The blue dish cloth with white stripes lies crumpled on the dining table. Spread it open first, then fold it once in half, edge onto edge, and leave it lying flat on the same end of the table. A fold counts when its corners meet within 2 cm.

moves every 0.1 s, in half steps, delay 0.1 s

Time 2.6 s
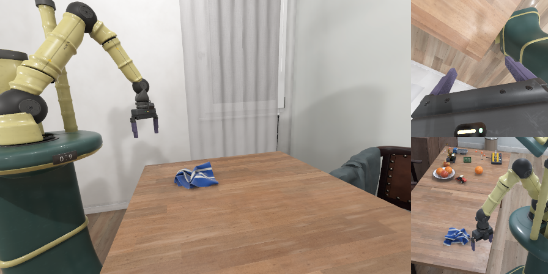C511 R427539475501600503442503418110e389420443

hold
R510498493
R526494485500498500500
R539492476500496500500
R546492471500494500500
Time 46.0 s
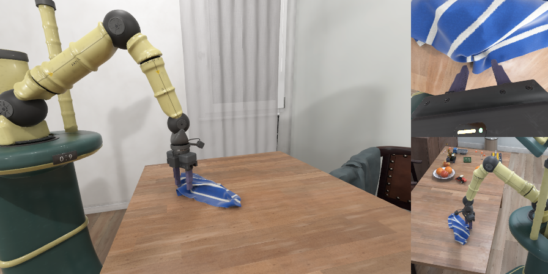C511 R475576409497600501577503436052e443449396

R496502501500488500500
hold
R500500500
hold
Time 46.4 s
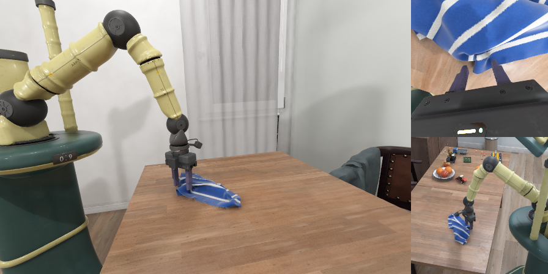C511 R474577409497600501581503442052e443449396

R500500500
R499504498
R497508499
R497510499
R498510501
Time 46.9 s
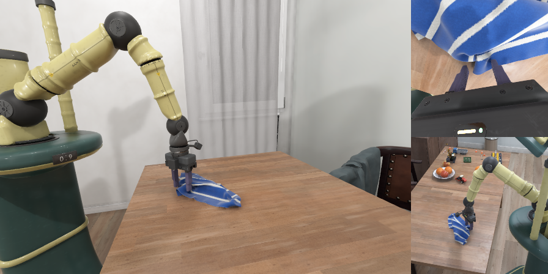C511 R474578409497600501581503442052e443450396

R500510500
R500512500
R500512500
R498510501
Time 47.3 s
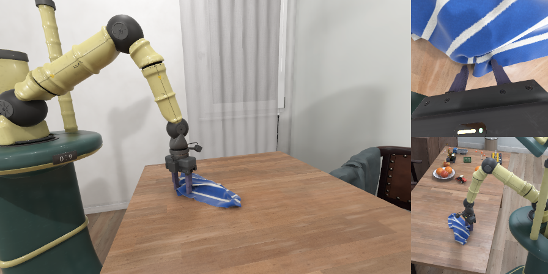C511 R474581409497600501581503442052e444451397

R498510501
R500512500
R500512500
R500500500
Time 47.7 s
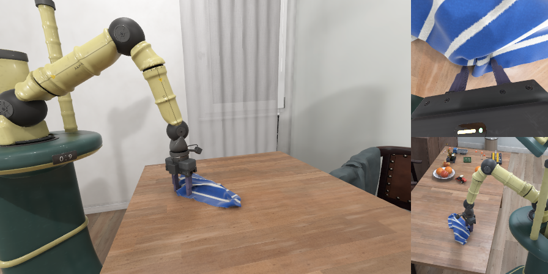C511 R474582409498600501581502442051e445453398

hold
hold
hold
hold
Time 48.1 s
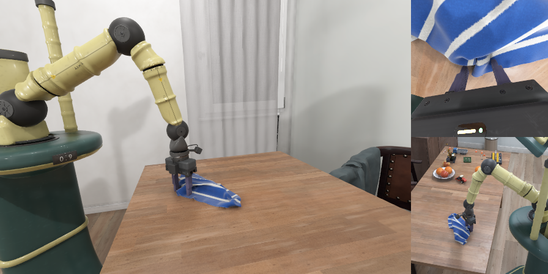C511 R474582409497600501581503442052e445453398

hold
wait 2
R500502500500500500494
hold
hold
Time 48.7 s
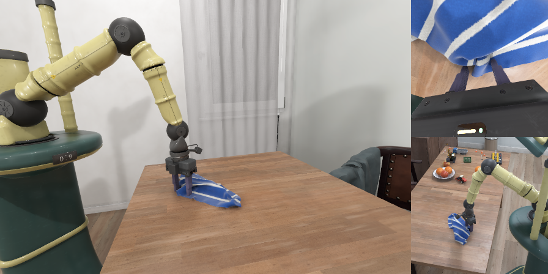C511 R474582409497600501581502442046e445453398

R498502501500500500497
hold
R497504499
R499504498501500502495
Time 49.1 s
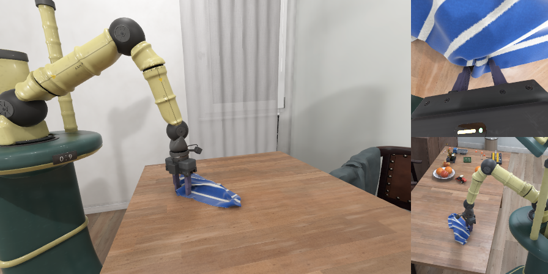C511 R474582409498600500581502442043e445453398

hold
hold
hold
R498504501500500500493
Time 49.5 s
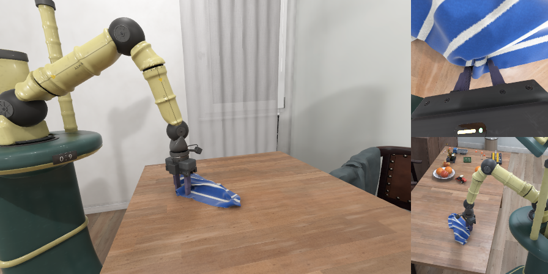C511 R474582409498600501581502442038e445453398

hold
R498504501
hold
R498504501501500502494
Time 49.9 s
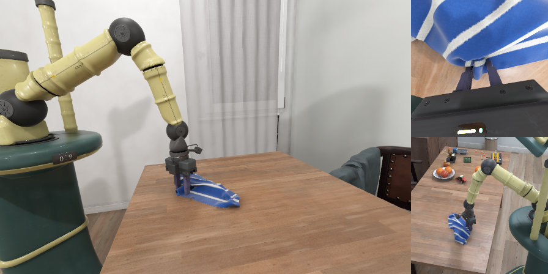C511 R474582409498600500581502442031e445453398

hold
hold
hold
R497504499501500502493
hold
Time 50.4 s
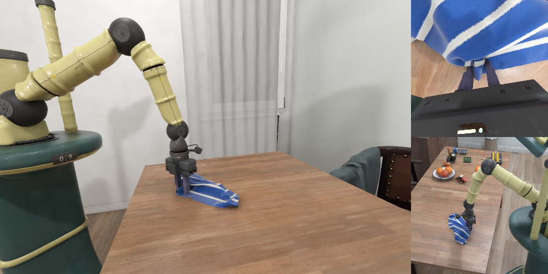C511 R474582409498600501581502442026e445453398

hold
hold
R498504501500500500493
hold
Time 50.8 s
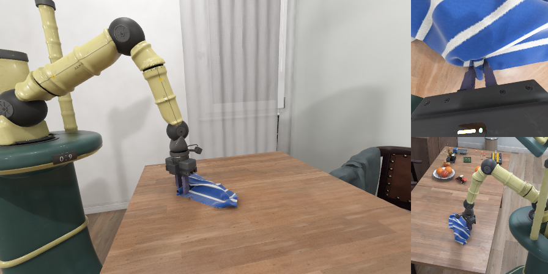C511 R474582409498600501581502442019e445453397

hold
hold
R497504499501500502495
hold
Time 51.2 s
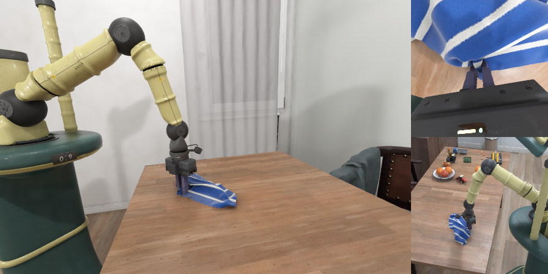C511 R474582409498600501581502442013e445453398

hold
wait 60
R500502500
R500500500
R498498501
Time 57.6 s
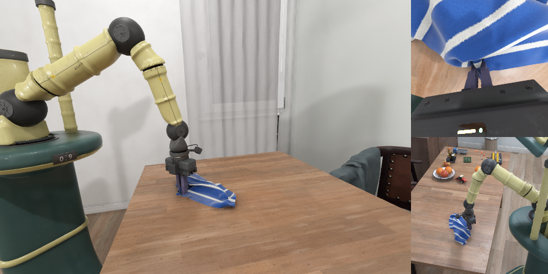C511 R474582409497600501581503442008e445453397

R498496501
R500494500
R500490500
R499484498500500500495
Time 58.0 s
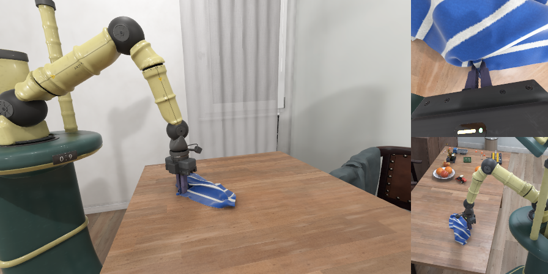C511 R474582409497600501581503442006e445452397

R498478497
R497476492
R497474488
R498474487
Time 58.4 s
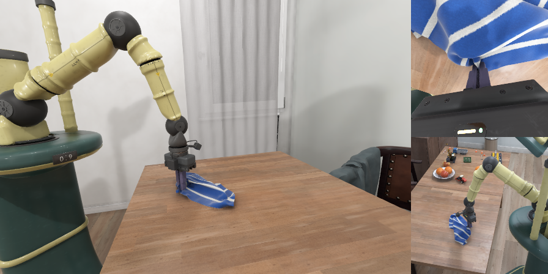C511 R473577408497600501581503442003e443449396

R497478488
R498486494
hold
hold
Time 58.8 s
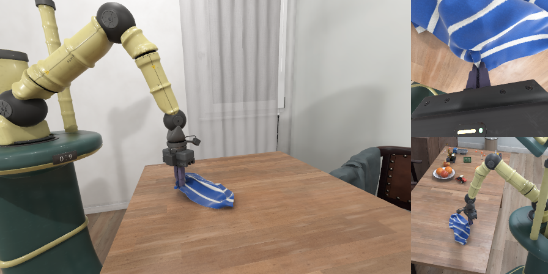C511 R473573406497600501581503442003e440445393

hold
R495496489500492500500
R490492478500484500500
R485490471500480500500
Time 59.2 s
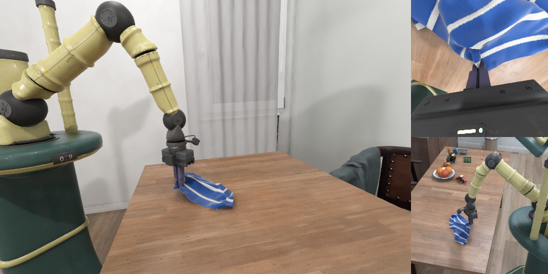C511 R472572405497600501584503445003e440445393

R483490468500478500500
R482490464500478500500
R483492461500476500500
R485494460500474500500
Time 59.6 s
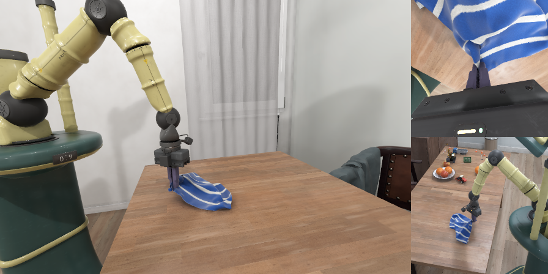C511 R468570397497600500591503460003e438442386

R484496458500474500500
R485498457500474500500
R487500456500474500500
R490502456500476500500
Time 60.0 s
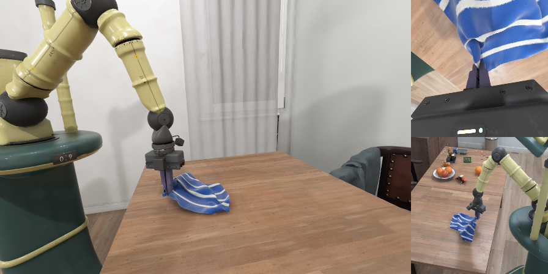C511 R464570388497600500598503479003e435441378

R491502455500478500500
R492504457500478500500
R493504461500480500500
R495506467500482500500
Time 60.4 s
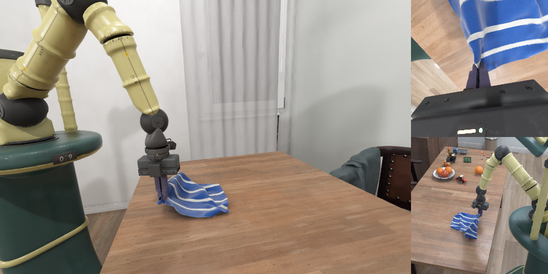C511 R462570378497600500600503496003e433441369

R495506472500484500500
R498502482
hold
hold
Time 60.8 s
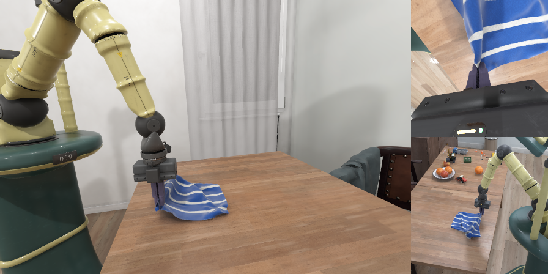C511 R461571373497600499600503505003e432442364

hold
hold
R500500500500498500500
hold
R500502490
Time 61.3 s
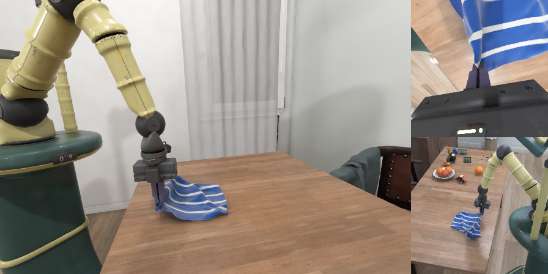C511 R461571373497600499600503505003e432442364

R501504480
R503506472500498500500
R502506467
R502506464500498500500
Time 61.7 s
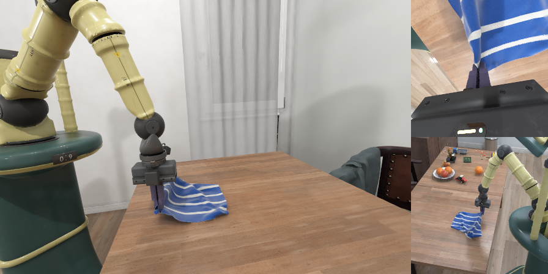C511 R461572370497600499600503506003e431443361

R503506462500496500500
R503508462
R501508463500498500500
R503508462
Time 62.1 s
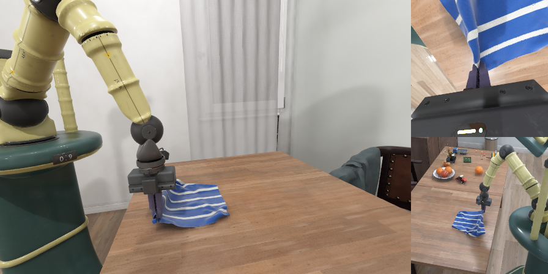C511 R462574361497600499600503508003e430446354

R505508461499496498500
R503508462
R503506462
R502506464500498500500
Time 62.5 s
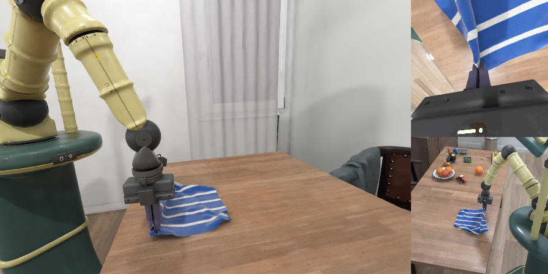C511 R462576354498600499599502510003e428449348

R502506467500496500500
R501506470
R500506476
R502502484
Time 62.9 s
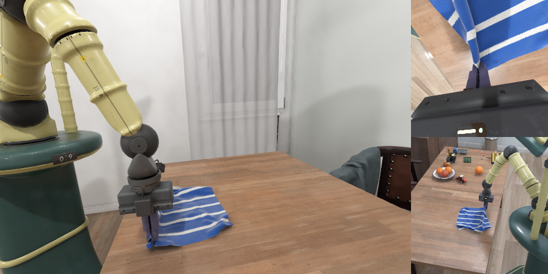C511 R463577346497600499599503512003e426451342

hold
hold
hold
R503504501
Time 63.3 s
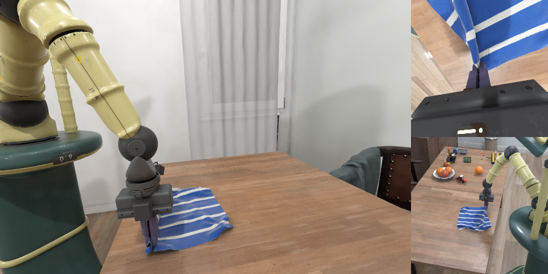C511 R463578344498600499599502511003e425452341

R506508501
R507510503
R508510502
R511510502
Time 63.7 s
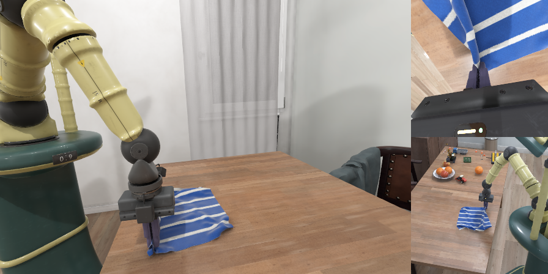C511 R464579344498600499599503511003e426454341

R512510504
R512508504
R510504500
R504502499
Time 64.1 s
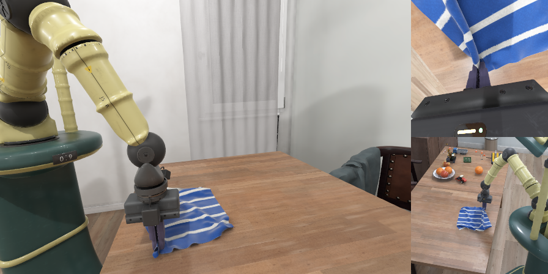C511 R467581344498600499599503511003e428456341

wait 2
R500500500
hold
R500500500500500500515
R496500501500500500506
R493500500500498500514
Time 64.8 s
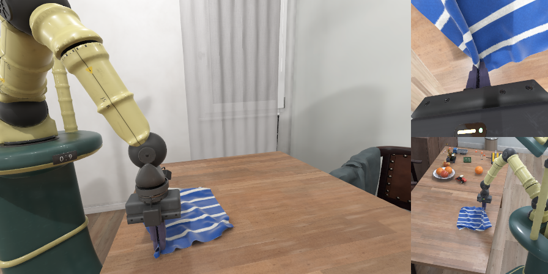C511 R467581344498600499599502511003e428457341

R490500500
R489500498500500500509
R491500497
R492500498500500500509
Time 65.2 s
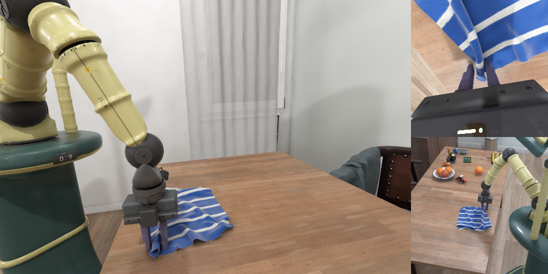C511 R465582344498600499599503512026e428456341

R490500500
R487500499500500500509
R489500498
R492500498
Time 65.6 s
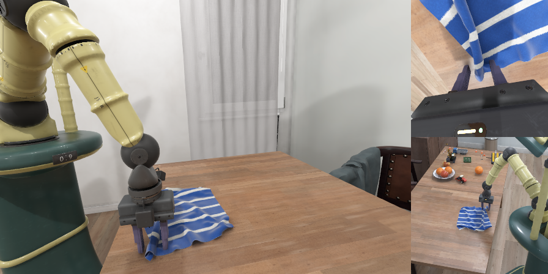C511 R463582344498600499599503512044e427455341

R494502499
hold
hold
hold
